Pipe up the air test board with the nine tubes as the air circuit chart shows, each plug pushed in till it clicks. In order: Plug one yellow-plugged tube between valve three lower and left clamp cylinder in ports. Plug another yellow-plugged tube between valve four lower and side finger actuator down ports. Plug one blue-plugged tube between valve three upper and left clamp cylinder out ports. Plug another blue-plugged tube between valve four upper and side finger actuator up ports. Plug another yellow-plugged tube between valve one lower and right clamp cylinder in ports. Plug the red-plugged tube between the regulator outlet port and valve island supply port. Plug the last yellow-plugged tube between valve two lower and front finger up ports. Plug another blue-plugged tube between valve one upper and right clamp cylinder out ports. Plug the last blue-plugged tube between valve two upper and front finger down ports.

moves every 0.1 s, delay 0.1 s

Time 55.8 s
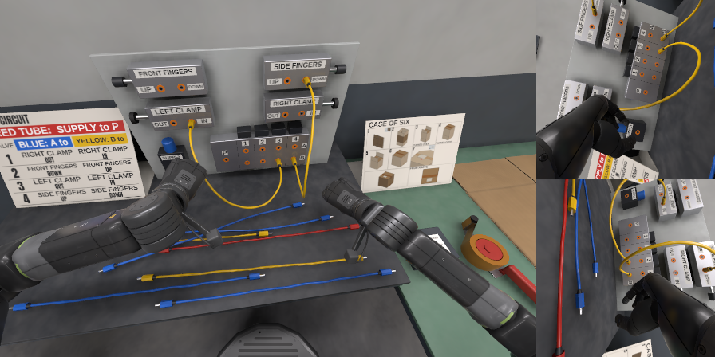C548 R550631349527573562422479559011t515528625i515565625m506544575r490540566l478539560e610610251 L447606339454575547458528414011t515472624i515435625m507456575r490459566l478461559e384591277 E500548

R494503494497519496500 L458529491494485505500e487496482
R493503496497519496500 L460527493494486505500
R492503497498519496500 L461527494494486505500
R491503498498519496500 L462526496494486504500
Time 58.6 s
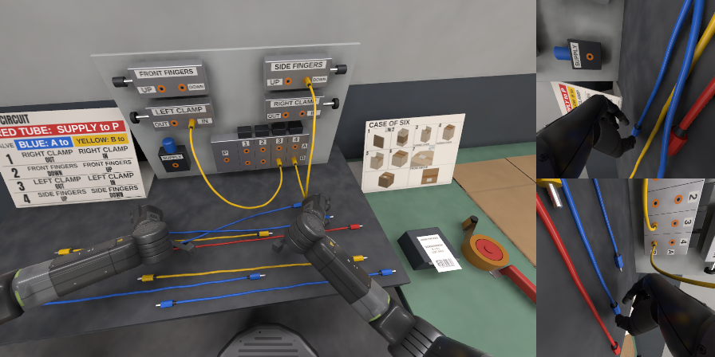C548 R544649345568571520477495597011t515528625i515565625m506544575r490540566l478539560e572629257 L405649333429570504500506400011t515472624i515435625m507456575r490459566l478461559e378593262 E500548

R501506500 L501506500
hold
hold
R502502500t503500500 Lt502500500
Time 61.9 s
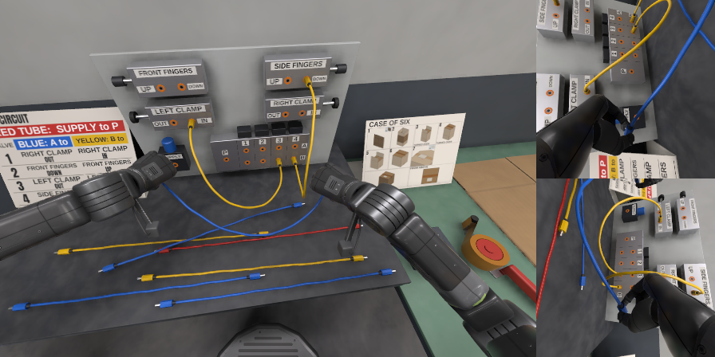C548 R538615344526572564413488549002t513534624i516559625m507545562r490543556l478541551e602614261 L425610352452571552432507427003t514467624i516442625m507455562r490457556l478458550e369573263 E500548

R477502464501482506500t503522491i503478490m500500501 L507485505501507497500
R477503471501482506500t504525490i504476489 L507485505501509497500
R477503481500482506500t505525489i500475487 L506484506501511496500
R478504491500483507500t508524490i499475488 L507483506501512495500
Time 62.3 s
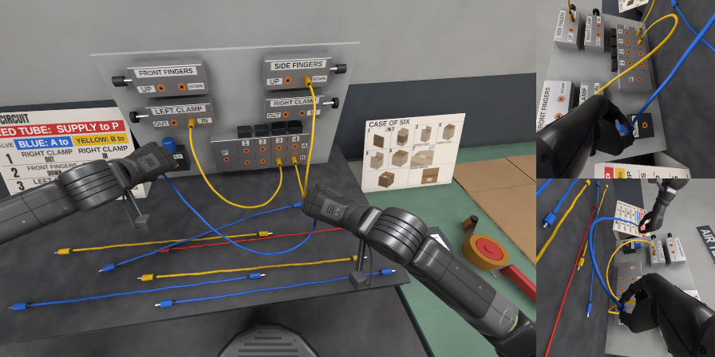C548 R528616331504573569405481526000t510536623i518558625m507545563r490543556l478541551e609612253 L428605354461572558425511435003t514467624i516442625m507455562r490457556l478458550e368570262 E500548

R479504504500483507500t510525490i505475489 L506482506502513494500
R481504517501484506500 L507482506502515494500
R484503529501486505500 L506483506502516494500t501487496i502512496
R487503539500488504500 L506484506502517493500t502484495i503515495
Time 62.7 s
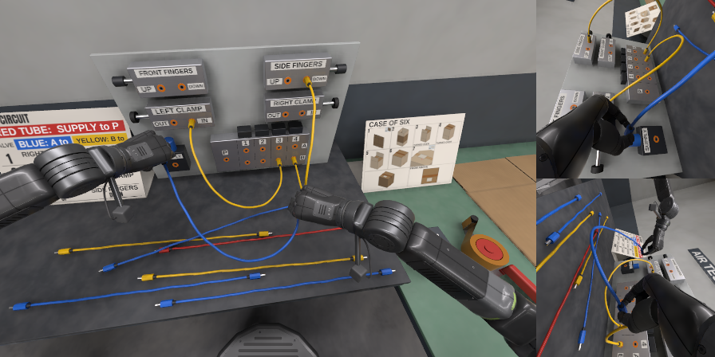C548 R518618333482572567404472503002t514535624i516558625m507545563r490543556l478541551e612607257 L432598357479573565415519452003t514467624i516442625m507455562r490457556l478458550e366566259 E500548

R490503546500490504500 L505485506502516493500t502481493i503517493
R492502551501492503500t504526489 L505485506502515493500t503479492i503520491
R494502552501494503500t503527489i505474488 L504487505502514494500t503481493i502518492
R495501551500495502500 L503489506502513495500t503489497i501510496
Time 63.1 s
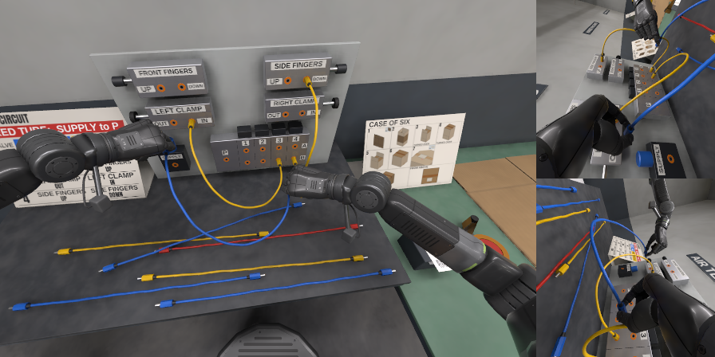C548 R514619352470570565406468491002t515535624i516558625m507545563r490543556l478541551e609601272 L434592359501572570408528472002t512466624i516443625m507455562r490457556l478458550e365562258 E500548

R496501546500496502500t502524491i504477490 L502492509501511496500
R497500541t503521492i504479491 L502493511501508497500e504504511
R498499536t502513496i502486495m500500499l500501500 L502494514501506498500e505505513
R498498530500499500500i500487495 L501496516501504498500e506507514
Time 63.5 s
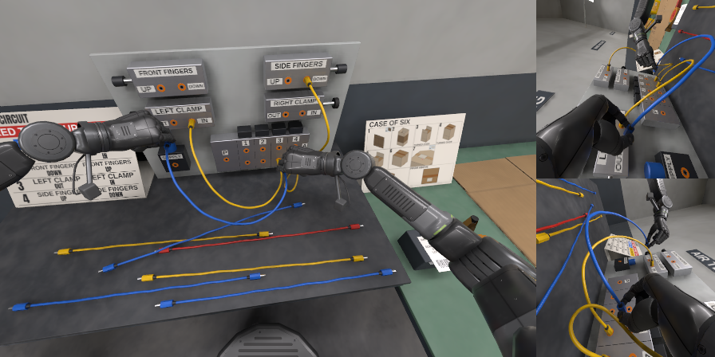C548 R512620370465569563407466486002t514535624i518558626m507545563r490543556l478541551e600600284 L435589363514570570407533485003t513467624i516442625m507455562r490457556l478458550e366563260 E500548

R498499525 L500498519500502499500e507507516
R498500523t502513496 L498499521
R499499517 L499498516
R500499508 L500498508
